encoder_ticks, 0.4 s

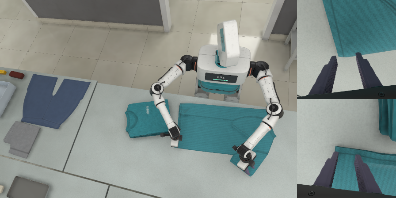R joints 100 34 -113 75 -77 76 -55, 557 -241 837, 0 0 -100, -100 -4 0, 38. L joints 97 19 -114 56 -94 78 -82, 653 263 851, 19 32 -93, -86 51 0, 44. Torso joints 301. Base. Camera 1002 -42 2540, -40 -26 -88, -23 96 -18
3190,2439,759,2898,1176,2913,1422,38,3154,2265,754,2684,974,2941,1111,44,301,0,0,2048

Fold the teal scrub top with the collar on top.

3166,2432,757,2890,1161,2889,1405,38,3125,2266,747,2674,962,2917,1125,44,301,0,0,2048
